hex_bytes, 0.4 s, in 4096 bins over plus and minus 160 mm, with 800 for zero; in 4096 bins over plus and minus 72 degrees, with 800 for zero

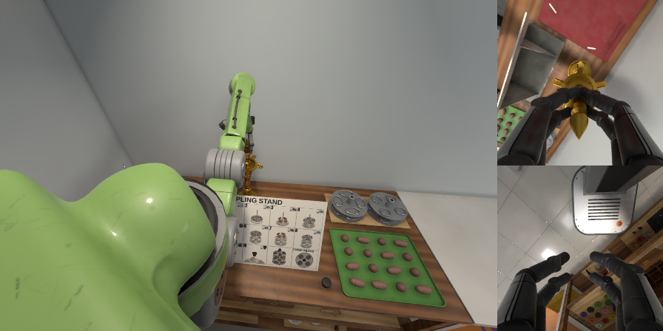R 237 848 -117, 0 100 0, -64 0 77, 29, tips 18 -23 147, 18 23 146, -18 23 146, -18 -23 147. L -24 492 656, 0 100 1, -38 -1 92, 0, tips 18 4 145, 18 -5 145, -18 -19 146, -18 16 146. Base. Head 50 42. Camera 1656, 0 67 74, 100 0 0

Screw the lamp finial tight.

800800800800800800C44800800800800800800800800800800800800800800800800800800FFF800800800800800800800800800800800800800800800800800
